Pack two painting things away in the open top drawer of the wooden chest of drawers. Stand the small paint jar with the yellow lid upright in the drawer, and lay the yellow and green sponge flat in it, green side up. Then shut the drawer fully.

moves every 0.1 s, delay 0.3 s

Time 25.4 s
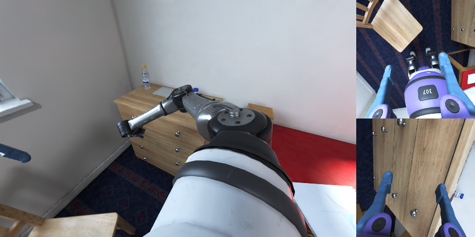C538 R449635399515567573539428558100e512562367 L414558277500600500545500589100e399512199

hold
hold
hold
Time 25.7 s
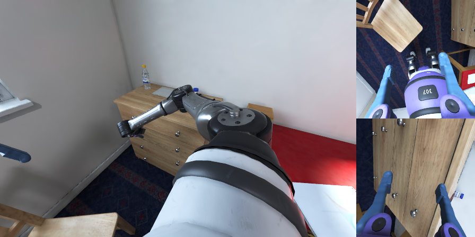C538 R449635399515567573539428558100e512562367 L414558277500600500545500589100e399512199

done
